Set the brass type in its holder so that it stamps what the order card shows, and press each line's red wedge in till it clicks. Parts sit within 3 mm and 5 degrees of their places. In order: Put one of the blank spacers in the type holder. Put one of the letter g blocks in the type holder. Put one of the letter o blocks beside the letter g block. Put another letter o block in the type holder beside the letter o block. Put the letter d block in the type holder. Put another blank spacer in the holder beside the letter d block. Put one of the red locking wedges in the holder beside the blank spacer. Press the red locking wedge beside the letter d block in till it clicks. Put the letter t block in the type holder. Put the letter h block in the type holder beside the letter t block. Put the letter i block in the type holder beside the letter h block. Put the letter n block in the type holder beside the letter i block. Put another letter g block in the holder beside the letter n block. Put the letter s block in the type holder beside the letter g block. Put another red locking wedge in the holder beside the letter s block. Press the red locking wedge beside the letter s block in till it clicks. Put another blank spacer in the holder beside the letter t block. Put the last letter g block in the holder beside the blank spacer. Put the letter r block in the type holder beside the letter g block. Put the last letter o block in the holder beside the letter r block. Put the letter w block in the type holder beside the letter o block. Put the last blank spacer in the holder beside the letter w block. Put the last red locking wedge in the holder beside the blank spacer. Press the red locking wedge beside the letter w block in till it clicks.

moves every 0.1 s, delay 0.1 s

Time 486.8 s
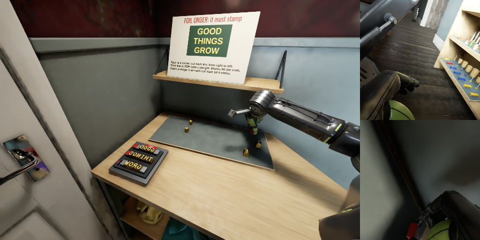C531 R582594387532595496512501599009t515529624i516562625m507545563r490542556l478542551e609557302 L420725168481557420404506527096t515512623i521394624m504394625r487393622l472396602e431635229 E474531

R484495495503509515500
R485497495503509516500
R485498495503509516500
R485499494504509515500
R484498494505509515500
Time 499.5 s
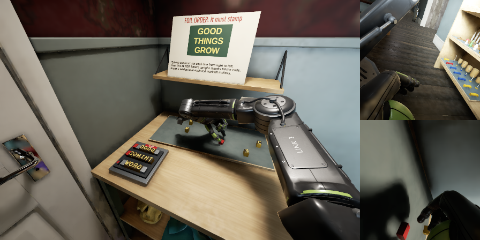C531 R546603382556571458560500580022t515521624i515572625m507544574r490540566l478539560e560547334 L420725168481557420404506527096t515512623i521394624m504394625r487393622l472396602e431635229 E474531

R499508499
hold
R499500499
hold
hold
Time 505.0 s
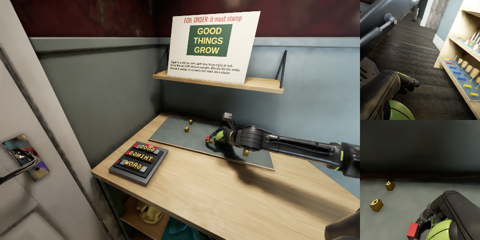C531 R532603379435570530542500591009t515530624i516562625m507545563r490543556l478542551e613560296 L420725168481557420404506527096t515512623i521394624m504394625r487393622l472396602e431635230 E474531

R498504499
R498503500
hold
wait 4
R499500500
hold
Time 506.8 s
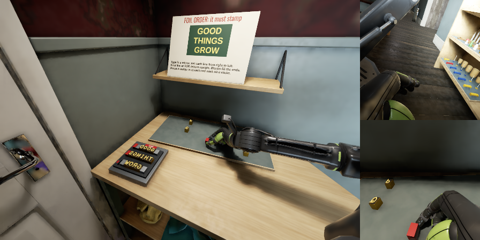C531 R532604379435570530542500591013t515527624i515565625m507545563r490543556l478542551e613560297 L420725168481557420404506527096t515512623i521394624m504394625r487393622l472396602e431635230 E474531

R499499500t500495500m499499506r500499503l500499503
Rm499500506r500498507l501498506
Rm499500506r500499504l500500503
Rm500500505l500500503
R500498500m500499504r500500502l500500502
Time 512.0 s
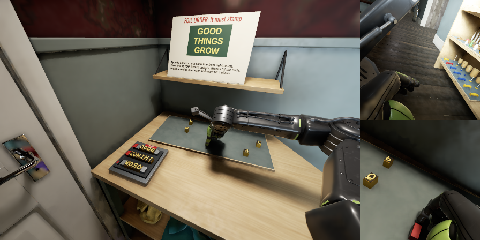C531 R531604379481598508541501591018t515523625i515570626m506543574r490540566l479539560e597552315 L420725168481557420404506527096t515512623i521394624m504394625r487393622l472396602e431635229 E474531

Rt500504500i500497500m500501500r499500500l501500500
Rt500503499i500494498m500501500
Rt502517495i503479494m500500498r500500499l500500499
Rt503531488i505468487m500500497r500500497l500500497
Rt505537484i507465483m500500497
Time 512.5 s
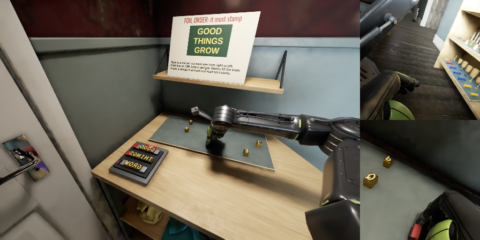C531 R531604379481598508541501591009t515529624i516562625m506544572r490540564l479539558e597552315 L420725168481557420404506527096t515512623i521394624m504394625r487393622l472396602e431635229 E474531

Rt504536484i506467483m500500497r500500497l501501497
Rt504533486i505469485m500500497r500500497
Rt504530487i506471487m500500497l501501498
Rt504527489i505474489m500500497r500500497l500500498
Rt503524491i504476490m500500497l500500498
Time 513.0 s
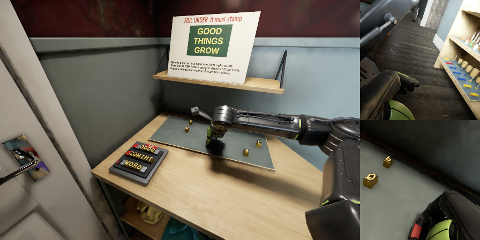C531 R531604379481598508541501591008t515530624i515562625m506544568r490540560l479540555e597552315 L420725168481557420404506527096t515512623i521394624m504394625r487393622l472396602e431635229 E474531

Rt503521493i504479492m500500497r500501497l500500498
R500494499t502518494i503481493m500500497l500501498
R501485499i503482494m500500497r500501498
R493477497t502517495i503483494m500501498r500501499l500501499
R480474492t502518494i503482494r500501499l500501499
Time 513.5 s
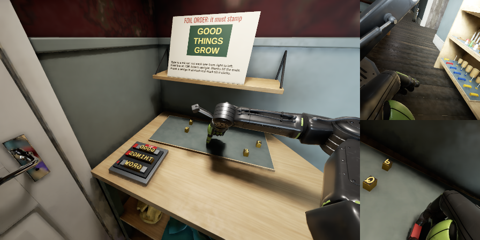C531 R530599379481598508541501591009t515530624i515563625m506544563r490541557l478541552e597551315 L420725168481556420404506527096t515512623i521394624m504394625r487393622l472396602e431635229 E474531

R465476487500499500500t502520494i503480493
R455482484t502521493i503479492r499501499e471483519
R450488483t502522493i504478492r499501499
R449494482500499499500
R447498481i504479492
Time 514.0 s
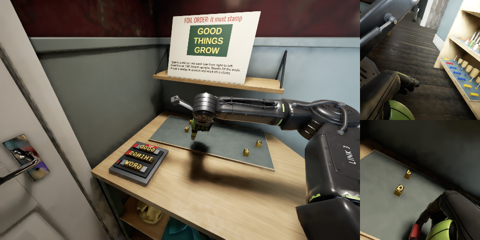C531 R507590371482598508540500592009t515530624i516562625m506545563r490542556l478542551e581544325 L420725168481557420404506527096t515512623i521394624m504394625r487393622l472396602e431635230 E474531

R446499481t502521493r500501500e453488518
R446499481e451488515
R447497482500499500500t502519493i502480492e450492512
R447498482e449495509
R448498481500499501500e449493504
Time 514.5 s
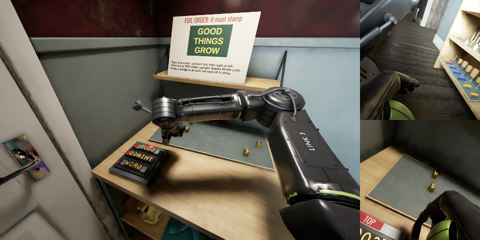C531 R479590361482598507539500592009t514529624i516562625m506545563r490543556l478542551e555539333 L421725168481557420404507527096t515512623i521394624m504394625r487393622l472396602e432635229 E474531

R449499481t503522493i503479492
R449500481t504524492i504478491
R450502481500499500500
R453503483
R460504485e459502491
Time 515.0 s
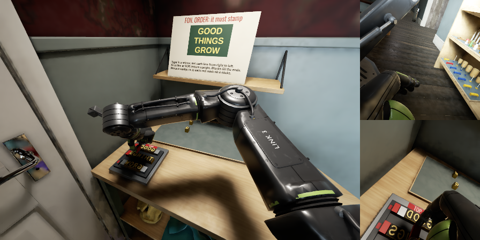C531 R452591352482598507538500593009t515530624i516562625m506545563r490543556l478542551e527539332 L421725168481557420404507527096t515512623i521394624m504394625r487393622l472396602e432635230 E474531

R467505486e466503491
R476505489e475502492
R484506493
R491505497
hold
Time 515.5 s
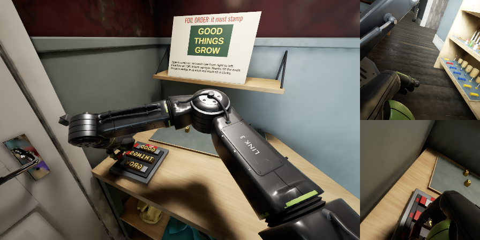C531 R439594347482598507538500593009t515530624i516562625m506545563r490543556l478542551e515540328 L421725168481557420404507527096t515512623i521394624m504394625r487393622l472396602e432635230 E474531

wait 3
R501499499
hold
R502499499
R503499499
hold
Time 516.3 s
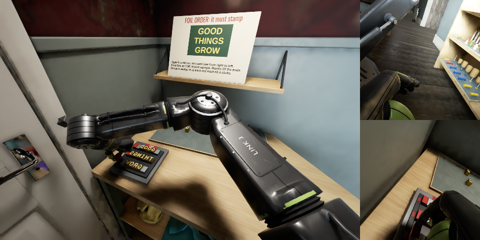C531 R439595347482598507538500593009t515530624i516562625m506545563r490543556l478542551e515540328 L421725168481557420404507527096t515512623i521394624m504394625r487393622l472396602e432635230 E474531

hold
hold
R501505501
R502510503
R503511502
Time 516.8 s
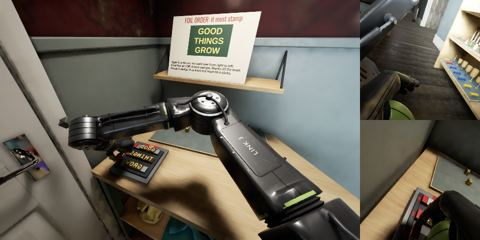C531 R439597347482598507538500593009t515530624i516562625m506545563r490543556l478542551e515542329 L421725168481557420404507527096t515512623i521394624m504394625r487393622l472396602e432635230 E474531

R502507501
R503503499
R504501498
R503502499
R501504500
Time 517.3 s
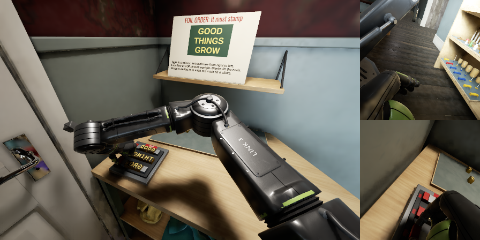C531 R440600347481598507538500593009t515530624i516562625m506545563r490543556l478542551e516543329 L421725168481557420404507527096t515512623i521394624m504394625r487393622l472396602e432635230 E474531

R501504500
R501504499
R501506500
R501507500t502525491i504477491
R501507500
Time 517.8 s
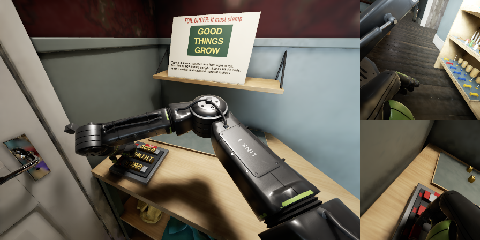C530 R440601348481598508538500593009t515529624i517561625m506545563r490543556l478542551e515544330 L421725169481557420404507527096t515512623i521394624m504394625r487393622l472396602e432635230 E474531

Rt502527490
Ri502477490
hold
Rt503530488i501475489
R500501501t504533487i501473488
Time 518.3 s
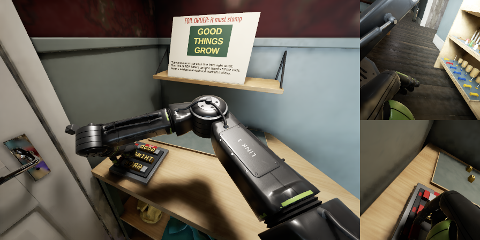C530 R440601348481598508538500592009t516528624i520560625m506545563r490543556l478542551e515544330 L421725169481557420404506527096t515512623i521394624m504394625r487393622l472396602e432635230 E474531

R500496500t504534486i501472487
R500496499t504532486i503472487
R500496498500500500500t504528489i505475489
R500498498t504524491i504477491
R501500499t503522493i503479492
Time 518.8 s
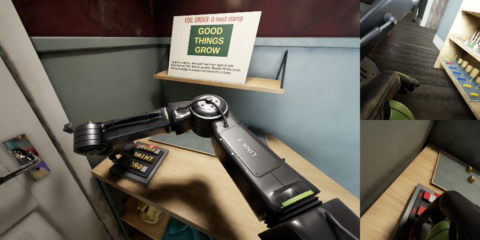C531 R440600347482598508538500593009t516530624i516562625m506545563r490543556l478542551e515544329 L421725168481557420404507527096t515512623i521394624m504394625r487393622l472396602e432635230 E474531

R501504500t502520493i502480492
R501505500t503519494i500481493
R501505500t503518494i503483494
R501504500t502518494
Rt502519494i503481493
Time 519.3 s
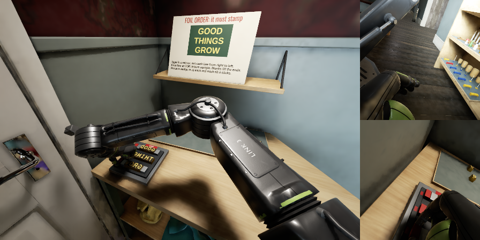C530 R440602347481598508538500593009t516530624i515562625m506545563r490543556l478542551e515545329 L421725169481557420404507527096t515512623i521394624m504394625r487393622l472396602e432635230 E474531

Rt502521493i504479492
Rt502523492i504478491
Ri503477491
R501499500
hold
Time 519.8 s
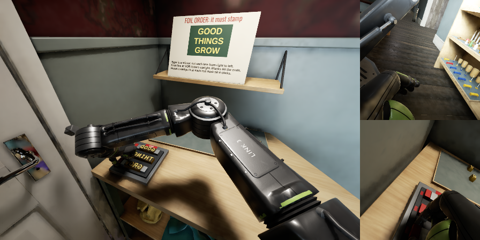C531 R440602347482598507538500593009t516530624i516562625m506545563r490543556l478542551e515545329 L421725168481557420404507527096t515512623i521394624m504394625r487393622l472396602e432635230 E474531

hold
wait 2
R501500500t501516495i501485495
R501501500t500504499i500496499
R501502499t500498500i500501500
Rt500496500i501504500
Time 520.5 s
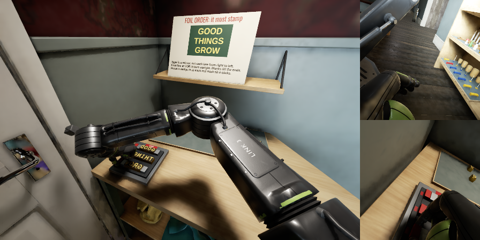C530 R440602347481598508538500593011t516529624i516563625m506545563r490543556l478542551e515545329 L421725169481557420404507527096t515512623i521394624m504394625r487393622l472396602e432635230 E474531

Rt500494500i501507500m500500501r500499501l500500501
Rt500493500i500508500m500498504r500498503l501498503
Rt499493501i499508500m500500506r500499503l500499503
R501502500t499497501m500500506r500499506l501498505
Rt499501501i498506501m500500506r500499505l500500503
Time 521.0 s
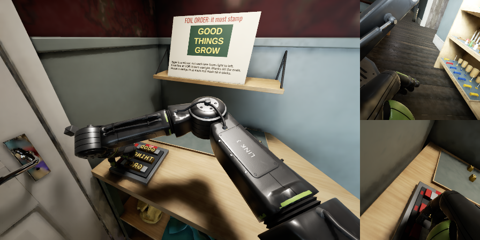C530 R440602347481598508538500593021t515521624i516569625m506545568r490541560l478540555e515545330 L421725169481557420404507527096t515512623i521394624m504394625r487393622l472396602e432635230 E474531

Ri498506501m500499505r500500504l500500503
R502501500m500500502r500500502l500500502
R502500500m500500502r500500502
R502499501
R502496501l501500501
R501492500t500500499r500499501
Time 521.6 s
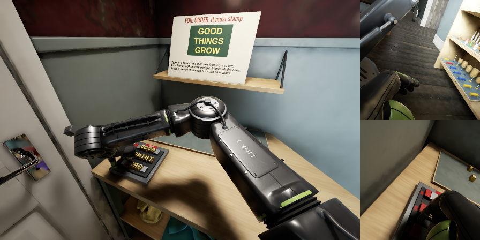C530 R440602347482598508538500593021t515523625i514574625m507544574r490541565l478540558e515545329 L421725168481557420404507527096t515512623i521394624m504394625r487393622l472396602e432635230 E474531

R500488499i500500501
R499488499i500497500r500500501
R500492499i501496500l500499501
hold
hold
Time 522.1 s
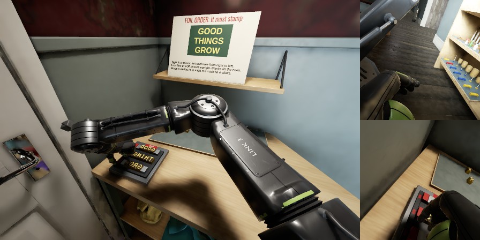C531 R440598347482598508538500593020t515523624i515572626m507544574r490540566l479539559e515543329 L421725168481557420404507527096t515512623i521394624m504394625r487393622l472396602e432635230 E474531

Rt500501500i500496499
R501501499t500510501i501486500
Rt500510500
R501501500t500511500i501489500
R501502500t500505500
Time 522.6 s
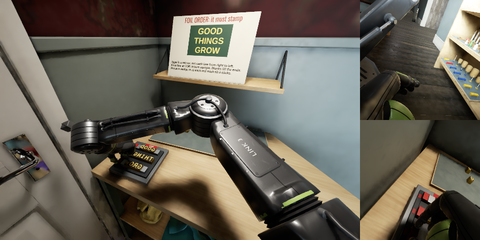C531 R440598346482598507538500593004t515532624i516559626m507544574r490540566l479539560e515543329 L421725168481557420404507527096t515512623i521394624m504394625r487393622l472396602e432635230 E474531

R502504500t500504500
R502504500t500501499i500497499
R501503500t500502500i499500500
R501503499t500502500
Rt500501500i499500500
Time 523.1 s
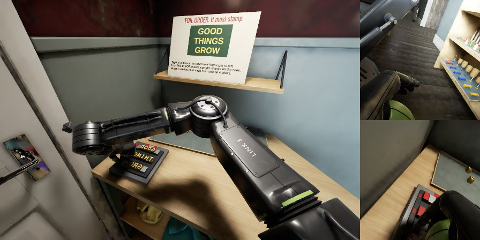C530 R440599347481598508538500593000t515536624i516556625m507544574r490540566l479539560e515544329 L421725169481557420404507527096t515512623i521394624m504394625r487393622l472396602e432635230 E474531

R501503499t501505498i501496498m500500499r500500499l500501499
Rt499500500i500501500m500500501l501500500
R501501499t500494500i499508500
R501492499t499482500i498520500
R501480499t500485500i498523500
